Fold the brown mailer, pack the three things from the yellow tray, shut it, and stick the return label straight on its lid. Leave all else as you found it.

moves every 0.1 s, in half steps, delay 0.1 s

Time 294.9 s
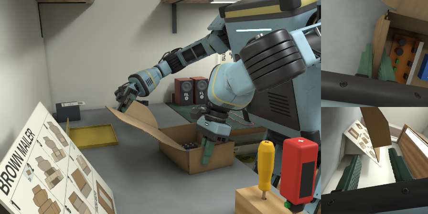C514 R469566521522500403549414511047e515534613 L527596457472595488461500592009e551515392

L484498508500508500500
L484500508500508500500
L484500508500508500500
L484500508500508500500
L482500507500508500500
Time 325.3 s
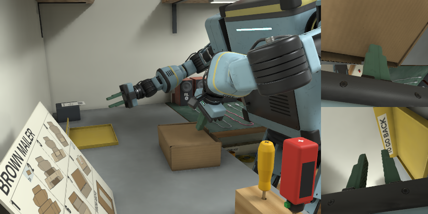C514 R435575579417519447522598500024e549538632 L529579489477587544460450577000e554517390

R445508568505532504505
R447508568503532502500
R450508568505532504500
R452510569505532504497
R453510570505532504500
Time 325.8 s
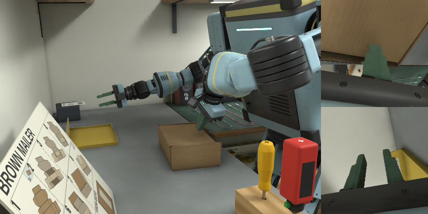C514 R420577598405517475518598498029e547550624 L529579489477587544460450577000e554517390

R456512570505532504500
R461514570506532502500
R466514570506534502500
R473514564506532502500
R480512550504526501505
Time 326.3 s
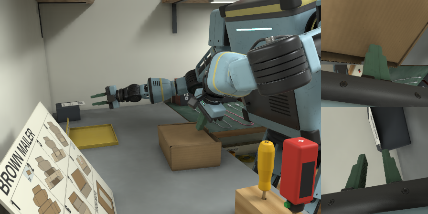C514 R409581617401515505515599497026e539561610 L529579489477587544460450577000e554517390

R486506537503518502500
R493504520502510501500
R499502504500504500497
hold
hold
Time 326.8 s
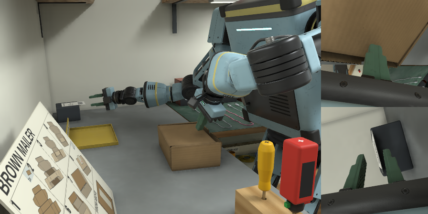C514 R405583625403514519514599497028e534565601 L529579489477587544460450577000e554517390

hold
hold
R493500502
R486502502500500500495
R480504500
R476506499
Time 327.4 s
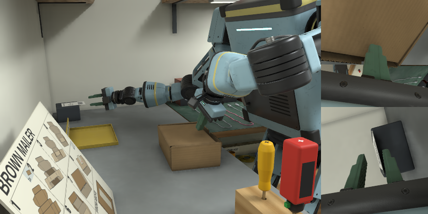C514 R404583626403514519513599497027e532564601 L529579489477587544460450577000e554517390

R473506500500500500497
R473504503500500500495
R473504503501500498497
R475504504501500498497
R482502501
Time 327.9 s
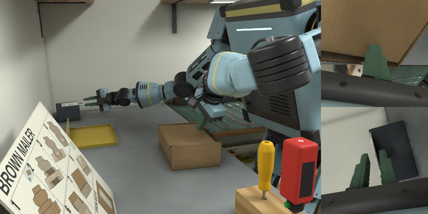C514 R397584626403514519514599498017e523559597 L529579489477587544460450577000e554517390

R487502501
hold
hold
hold
R497500500500500500496
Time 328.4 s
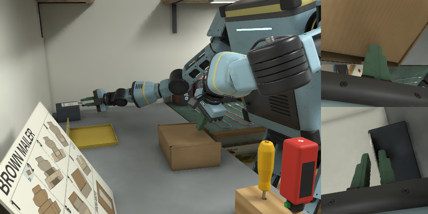C514 R394585626403514519514599498015e519556595 L529579489477587544460450577000e554517390

R496500499500500500494
R498500499500500500495
R500502500500500500497
R500500500500500500497
hold
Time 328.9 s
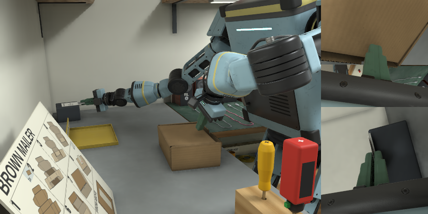C514 R393584626403513519513599498002e518556595 L529579489477587544460450577000e554517390

hold
hold
R500506500497502498497
hold
hold
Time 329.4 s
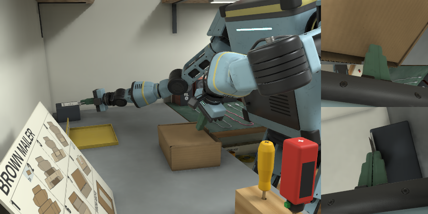C514 R393584626403512520513599500000e518556594 L529579489477587544460450577000e554517390

R499502502500500497500
R500498503505500494500
R499490502509500492500
R497482500512500491500
R497476500512500491500
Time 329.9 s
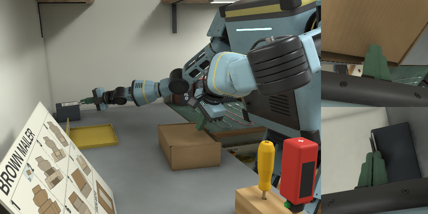C514 R393583626403516520517598503000e519556596 L529579489477587544460450577000e554517390

R496478499510498490500
R496476499508498489500
R496476499507500488500
R494480498506500489500
R495480496504500491500e495484516
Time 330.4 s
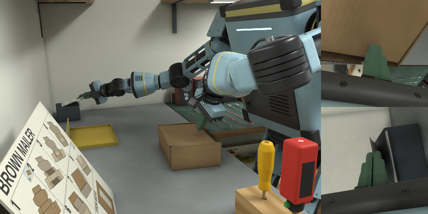C514 R392577626406525521528596510000e519550604 L529579489477587544460450577000e554517390

R495484496503500492500
R497490498
R498492499501500498500
hold
hold
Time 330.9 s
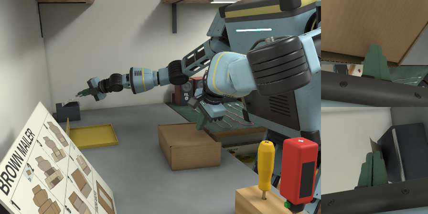C514 R391574625407529522532594512000e518547607 L529579489477587544460450577000e554518390

R497496500498500503500
R496494499498500506500
R495490496497500508500
R496486495494498511500
R498480496495498514500
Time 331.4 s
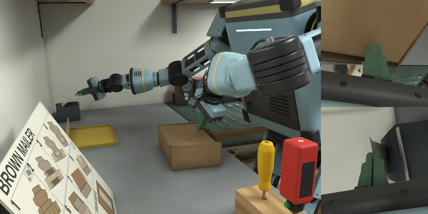C514 R390572625405525521528596510000e518548606 L529579489477587544460450577000e554518390

R500480493495496516500
R502482491495496514500
R500486493497498510500
R500492497
hold
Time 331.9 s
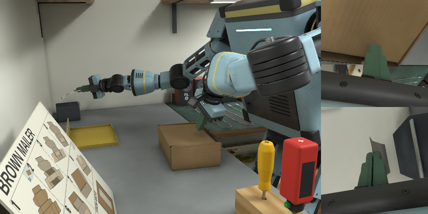C514 R390567623403515518516598507000e520551604 L529579489477587544460450577000e554518390

hold
R504496478500492500500 L501496498e498490499
R507494453499484502500 L502492497
R512492429499476502500 L504488495
R517492413499470502500 L503486492
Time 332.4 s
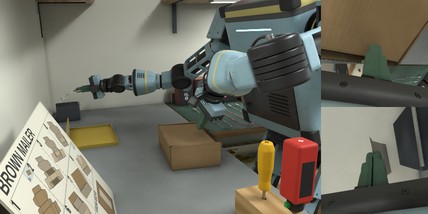C514 R391567616401514510515599508000e522552606 L529578488477587544460450577000e554516389

R526492405499466502500 L503484492
R530496403500466500500 L505486494
R535498402500466500500 L505484494
R541502401497466500500 L503484492
R542502402499466502500 L502486491
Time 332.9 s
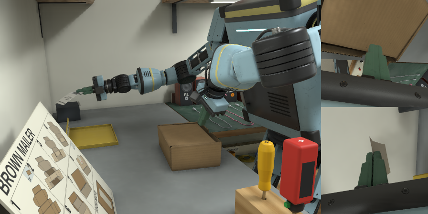C514 R399565590403513479511599511000e527548614 L530574486477587544460450577000e555513387

R543500405499464502500 L503486492
R548500408499464502500 L503486492
R551502411500466500500 L504486491
R552502409500466500500 L504484491
R552498412500466500500 L504484491
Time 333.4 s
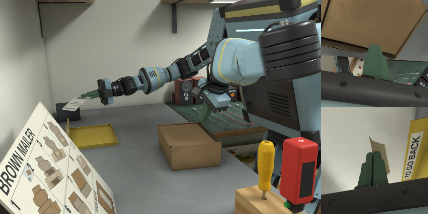C514 R413566564414512450506599513000e530543620 L531570484477587544460450577000e557511385

R554500416500466500500 L503484492
R558500418500466500500 L503484492
R562500419500466500500 L503484492e505480494
R564500420500466500500 L503486492
R564500423500466500500 L504488495
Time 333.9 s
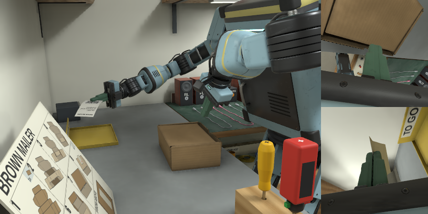C514 R429566541435512425502599514000e528538621 L532565482477587544460450577000e559507383

R565500426500466500500 L502490497
R565502429501466498500 L502496497
R564500430500466500500
R565498436500466500500
R567500440500466500500
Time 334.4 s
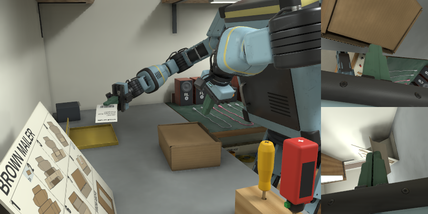C514 R447566521461512409497599514000e523535620 L533564481477587544460450577000e560505382

R566500444500466500500e478490486
R565502446500466500500
R562500449500466500500
R562500453501466498500
R559500457500468500500
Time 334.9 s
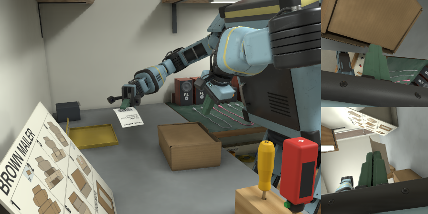C514 R465566506492512401493599513000e518534616 L533564481477587544460450577000e560505382

R558502461500468500500
R559504464500466500500
R555502469500466500500
R553500472500466500500
R551500475501466498500
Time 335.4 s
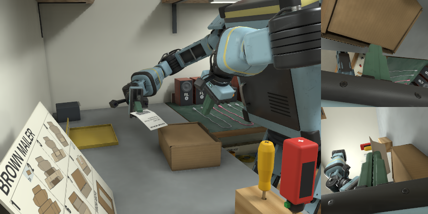C514 R481567496523512404490599510000e512535609 L533564481477587544460450577000e560505382

R548500478500466500500
R545502483500468500500
R542502486500468500500
R541504488502466501500
R539506491502466501500
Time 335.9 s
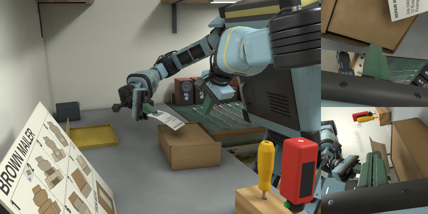C514 R493567491552512416487599506000e507537600 L533564481477587544460450577000e560505382

R534506495502466501500
R530508497500468503500e479498457
R527508500499468502500
R523508502502466501500
R522510504502466501500
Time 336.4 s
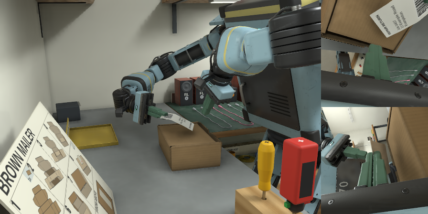C514 R502569490576514436484599502000e501538588 L533564481477587544460450577000e560505382

R518508506500468503500
R513508509500468503500
R508504509499474502500
R506504505500482500500
R503502502500490500500
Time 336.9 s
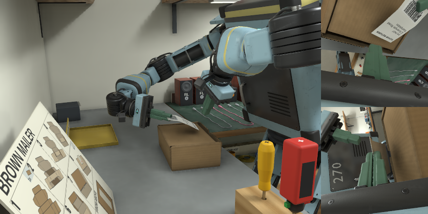C514 R506571492590515460483598498000e498538576 L533564481477587544460450577000e560505382

hold
hold
R504502501
R507504500500498500500
R510508500
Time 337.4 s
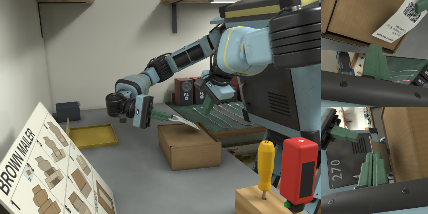C514 R506571493591515462483598497000e497539574 L533564481477587544460450577000e560505382

R510510500
R506512502500498500500
R502512501
R497512500500500503500
R493512500499500504500
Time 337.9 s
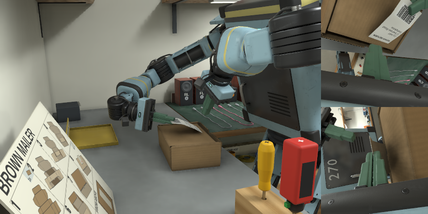C514 R508574493592515464483598497000e498540573 L533564481477587544460450577000e560505382

R491514498499500504500
R494516498498500506500
R496516499500500507500
R497516498500500507500
R497512498498500506500
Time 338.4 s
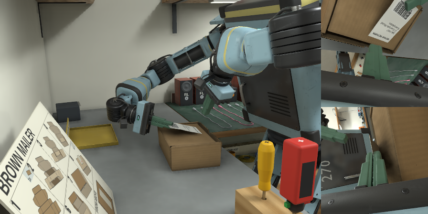C514 R506578493591520464477597496000e498540572 L533564481477587544460450577000e560505382

R498508499499500504500
R498504499500500503500
hold
hold
L493506512
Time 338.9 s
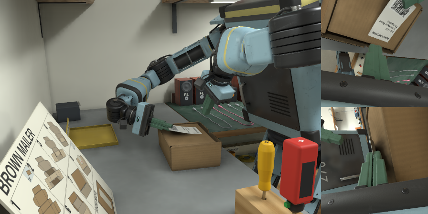C514 R506580492590522464474597496000e498540571 L533564481477587544460450577000e560505382

L487512525
L481520536
L478524541
L480528540
L483528537
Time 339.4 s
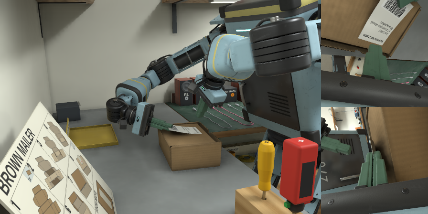C514 R506580492590522464474597496000e498540571 L528569489477587544460450577000e554509389

L485530534e478518533
L486532529
L491532523
L491530518
R500502500 L492524514
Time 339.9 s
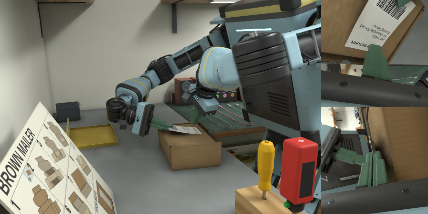C514 R506580492590522464474597496000e498540571 L525577497477587544460450577000e548515397

L496520509
L498516503
R502502501 L499512502
L500510500
R500502500 L502510501
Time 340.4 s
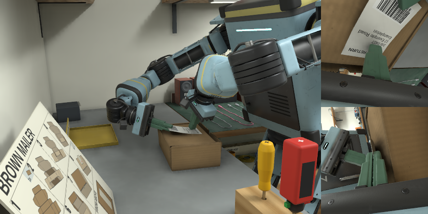C514 R506580492590522464474597496000e498541571 L524582499477587544460450577000e547519400

R500502500 L500506500
L500504500
hold
hold
R500498500500500500514 L500506500
R503496500500500500509
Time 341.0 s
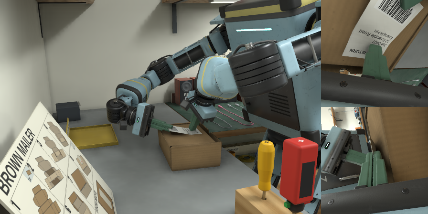C514 R506580492590522464474597495000e498541571 L524583499477587544460450577000e547520400

hold
R500498500
hold
L500506500
R497500500
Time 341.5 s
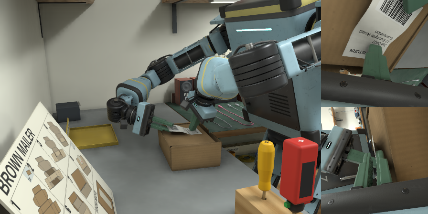C514 R506580492590522464474597496008e498540572 L524583499477587544460450577000e547520400

R496500502
R492498504
R488498506
R486496505
R485496504
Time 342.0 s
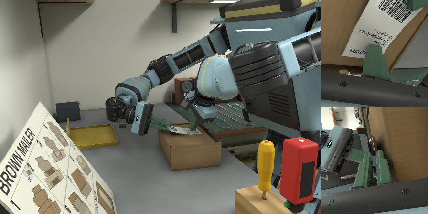C514 R505579493590522464474597496008e498540571 L524583499477587544460450577000e547520400

R484496505
R484496505
R481494506
R478492509500500500506
R478490513502506501500
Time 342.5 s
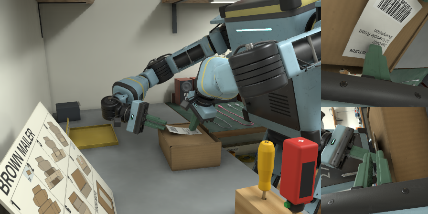C514 R500578494590522464474597495008e497539570 L524583499477587544460450577000e547520400

R480488517503510500507
R481484523506512499500
R479482525506514499508
R476476529506514499500e499478542
R476474532506514499504
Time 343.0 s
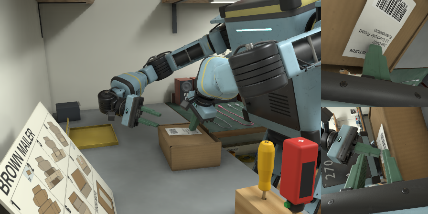C514 R495574500587524456474597501029e497536577 L524583499477587544460450577000e547520400

R480478527504512498500
R486484522501508498500
R492490511
hold
hold
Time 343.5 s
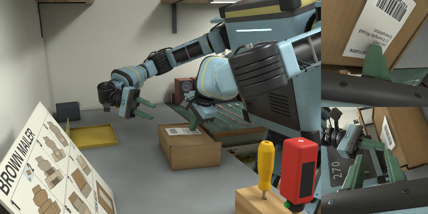C514 R490569506583524449475597506033e498532585 L524583499477587544460450577000e547521400

hold
L500502500
L497496500e496488502
L491490498
L482486497
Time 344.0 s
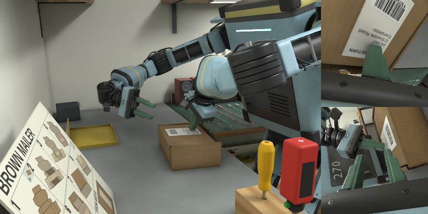C514 R490569506583524449475597506033e498532585 L523582499477587544460450577000e547520400

L474490495
L468494493
L468500493
L475506494
L487512498
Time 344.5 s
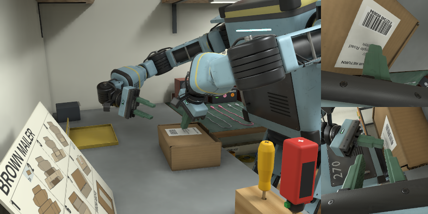C514 R490569506583524449475597506033e498532585 L516581498477587544460450577000e546517400

L496514499
L497510500
L498508499
hold
L500508500
hold
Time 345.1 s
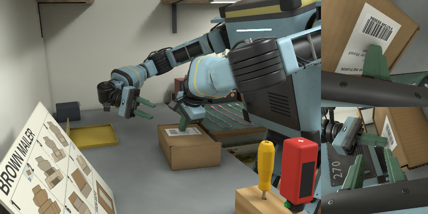C514 R490569506583524449475597506033e498532585 L515583497477587544461450577000e547518400

hold
L499502502
L497494500
L493488500
L486486499e496482502
L475488497
L465494494
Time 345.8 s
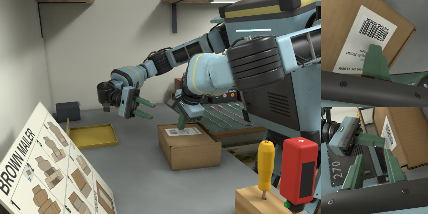C514 R490569506583524449475597506033e498532585 L513581497477587544460450577000e546516401

L466502495
L472508497
L484512498
L494512498
L500510500
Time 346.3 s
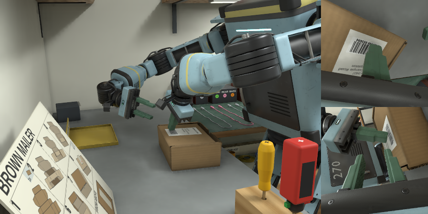C514 R490569506583524449475597506033e498532585 L505581496477587544460450577000e545516402

L500506500
L500506500
hold
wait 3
R498498506502502501504 L500502500
R499498512503504500514 L500498500
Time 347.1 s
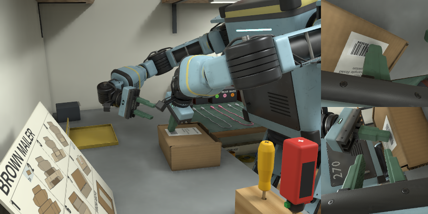C514 R490569506583524449475597506033e498532585 L505582496477587544460450577000e545517402

R498496516501508498500 L498492499
R497494518501510498510 L500482497500500500514
R496492522501510498500 L504474495500500500510
R497492520501510498509 L507472490500500500528e503476490
R497494520501510498500 L513466482
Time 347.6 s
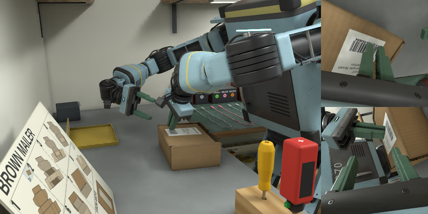C514 R489567511579525444477597510057e500531591 L505579496477587544460450577010e546515401

R496494522501510498510 L519460471500500500527
R497492520501510498500 L522460467
R497490520501510498509 L524460468500500500522
R497492520501510498500 L524462468
R496494522503510500510 L523464465503498500522
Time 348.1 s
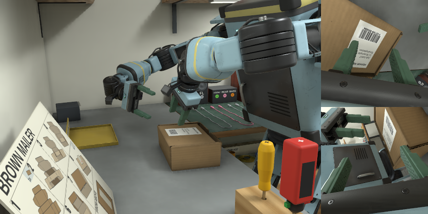C514 R488565516574524437479597513085e503529600 L511568488477587544460450577061e550508393

R497494520503510500500 L523464462e532474459
R497494520501510498510 L524462461502498501523
R497494520502510497500 L524462461502498501500
R497494520501510498504 L524464461502498501513
R498494516501508498500 L520472465503498500500
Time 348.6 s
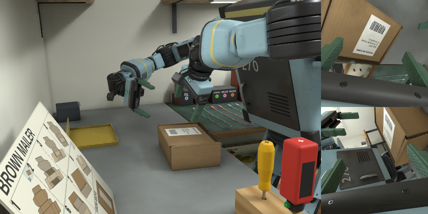C514 R488564522567525430482597517106e507526607 L517558478475585545459448575101e560501382

R496496512501506498500 L516482475
L509492487
R499500502 L502496497
hold
hold
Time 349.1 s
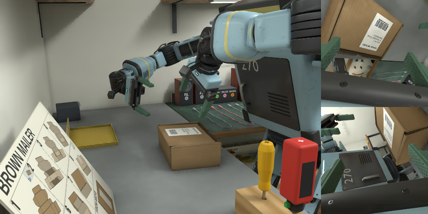C514 R487563525564525428484597518110e509525610 L521553472475585546459447574110e566500376

hold
hold
hold
hold
hold
